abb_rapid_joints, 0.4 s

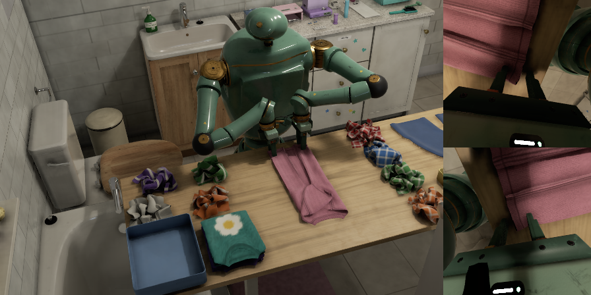R joints 72 26 -86 139 99 -124 63, 307 -57 16, 11 10 -99, 99 -4 11, 40. L joints 101 22 -111 140 95 -96 58, 308 74 16, 12 -1 -99, -99 4 -12, 39. Torso joints 236. Base. Camera 1745 -585 1243, -77 17 -62, 26 96 -7
T_ROB_R: MoveAbsJ [72.1,26.4,-86.3,139.4,99.4,-124.2,62.8], vmax, fine, tool0;
T_ROB_R: g_MoveTo 39.6;
T_ROB_L: MoveAbsJ [100.9,22.1,-111.0,139.6,94.7,-96.2,57.7], vmax, fine, tool0;
T_ROB_L: g_MoveTo 39.2;
Set_torso [235.5];
Set_base [0.0,0.0,0.0];

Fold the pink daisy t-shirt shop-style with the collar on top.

T_ROB_R: MoveAbsJ [71.2,26.9,-84.7,138.6,99.3,-124.7,61.0], vmax, fine, tool0;
T_ROB_R: g_MoveTo 33.6;
T_ROB_L: MoveAbsJ [101.2,22.7,-110.5,138.8,95.2,-95.8,56.1], vmax, fine, tool0;
T_ROB_L: g_MoveTo 33.3;
Set_torso [234.6];
Set_base [0.0,-0.1,0.0];
